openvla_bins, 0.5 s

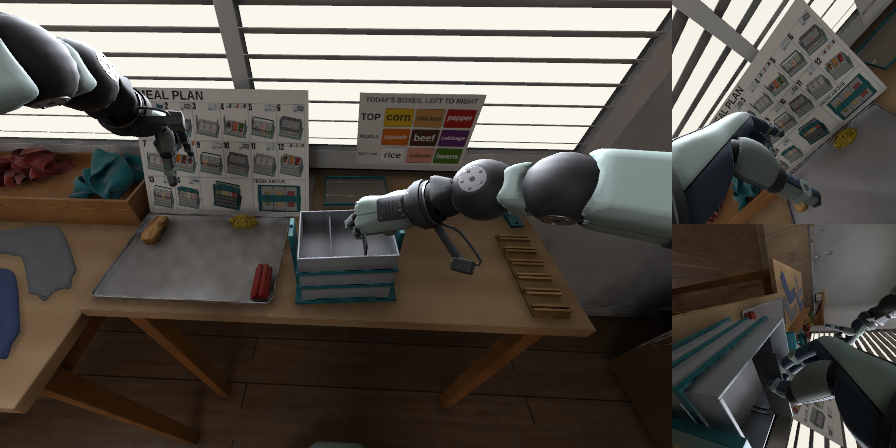R 48 13 475, -15 23 96, -99 -1 -15, 0, tips 13 34 104, 20 45 105, 5 45 105, -8 36 47. L -273 -106 496, -1 70 71, 5 71 -70, 54, tips 12 6 104, 13 -83 106, 5 -36 62, -8 -34 55. Base. Head 3 46. Camera 514, 0 -70 -72

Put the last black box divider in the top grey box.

128 130 132 123 128 128 0 128 127 129 128 128 128 128 127 128 128 128 128 128 128 128 128 128 128 170 128 128 128 128 128 128 128 128 128 128 128 128 128 128 128 128 128
